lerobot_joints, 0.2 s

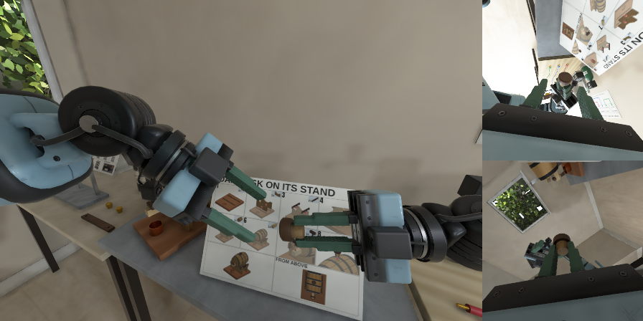R joints -33 113 69 130 -11 19 42, 426 -95 301, 20 96 -17, -39 -8 -92, 21. L joints 137 37 -79 112 -61 55 137, 428 -15 333, 6 -76 -64, 84 -31 45, 58. Torso joints 389. Base. Camera 214 0 493, 94 0 -34, 0 -100 0
{"right_j1.pos": -32.9, "right_j2.pos": 112.6, "right_j3.pos": 68.5, "right_j4.pos": 130.3, "right_j5.pos": -11.0, "right_j6.pos": 18.8, "right_j7.pos": 42.3, "right_grip.pos": 19, "left_j1.pos": 137.2, "left_j2.pos": 36.8, "left_j3.pos": -78.7, "left_j4.pos": 111.8, "left_j5.pos": -61.4, "left_j6.pos": 55.0, "left_j7.pos": 137.4, "left_grip.pos": 53, "t1.pos": 389.1, "forward.pos": 0.0, "left.pos": 0.0, "turn_left.pos": 0.0}

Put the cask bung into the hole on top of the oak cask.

{"right_j1.pos": -35.6, "right_j2.pos": 113.7, "right_j3.pos": 71.4, "right_j4.pos": 131.0, "right_j5.pos": -10.6, "right_j6.pos": 16.6, "right_j7.pos": 40.6, "right_grip.pos": 1, "left_j1.pos": 136.9, "left_j2.pos": 36.4, "left_j3.pos": -79.0, "left_j4.pos": 112.0, "left_j5.pos": -61.9, "left_j6.pos": 54.0, "left_j7.pos": 137.9, "left_grip.pos": 53, "t1.pos": 389.3, "forward.pos": 0.0, "left.pos": 0.0, "turn_left.pos": 0.0}
